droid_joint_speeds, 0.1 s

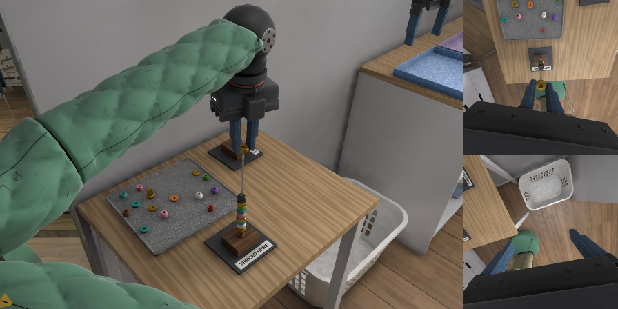R joints -9 123 27 113 -55 90 -146, 595 -441 363, 0 0 -100, 0 -100 0, 110. L joints 114 48 -88 123 115 -98 65, 576 143 284, 0 0 -100, -21 -98 0, 20. Torso joints 483. Base. Camera 106 528 712, 64 -49 -60, -60 -80 1

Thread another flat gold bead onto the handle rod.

[0.00, 0.00, 0.00, 0.00, 0.00, 0.00, 0.00, 0.00, 0.00, 0.00, 0.00, 0.00, 0.00, 0.00, 0.00, 0.84, 0.000, 0.000, 0.000, 0.00]
